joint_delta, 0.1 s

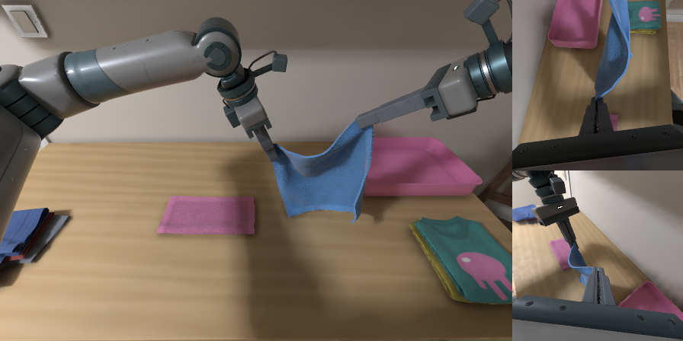R joints 127 70 -104 128 104 -52 10, 545 -221 1084, 48 56 -68, 77 -64 1, 3. L joints 97 24 -79 108 95 -78 10, 564 -38 983, 12 -38 -92, -97 -25 -2, 3. Torso joints 584. Base. Head 0 42. Camera 138 -2 1316, 74 0 -67, 0 -100 0

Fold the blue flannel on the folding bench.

R467511520453612465303498 L530472493475539444469497 B500500500
